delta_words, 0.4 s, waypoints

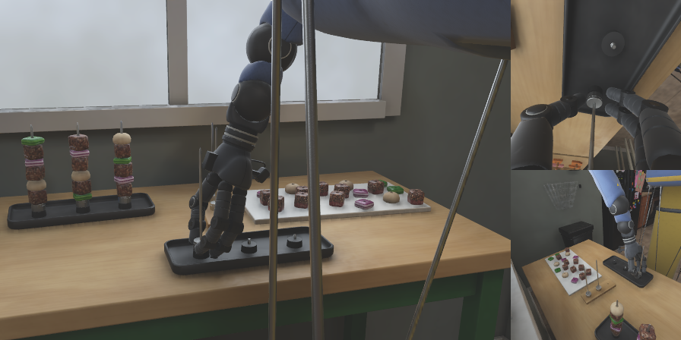R -86 374 910, -33 93 -18, 49 1 -87, 34, tips 0 -29 177, 15 27 178, -15 28 178. Camera 414, 0 26 97, 100 -2 0

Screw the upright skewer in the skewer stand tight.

R left 2 up 1 away 1 ccw 49 open 1t500501500i500501500m500500500
